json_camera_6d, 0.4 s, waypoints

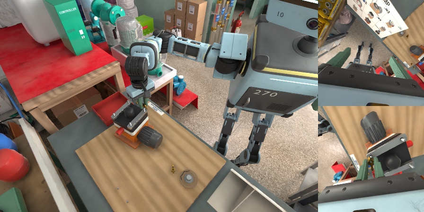R -73 -7 766, 4 67 74, -79 48 -39, 17. L 424 8 369, 3 67 74, -96 -19 21, 110. Base. Camera 772, -3 -67 -74
{"right": {"position": [-0.073, -0.007, 0.766], "rotation": [0.615, 0.564, -0.551, -0.787, 0.476, -0.392], "gripper": 0.017}, "left": {"position": [0.424, 0.008, 0.369], "rotation": [-0.284, 0.717, -0.637, -0.958, -0.189, 0.214], "gripper": 0.110}, "base": [0.000, 0.000, 0.000]}

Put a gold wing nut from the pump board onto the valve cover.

{"right": {"position": [-0.072, 0.001, 0.769], "rotation": [0.616, 0.563, -0.551, -0.787, 0.477, -0.392], "gripper": 0.000}, "left": {"position": [0.424, 0.008, 0.369], "rotation": [-0.284, 0.717, -0.637, -0.958, -0.189, 0.214], "gripper": 0.110}, "base": [0.000, 0.000, 0.000]}
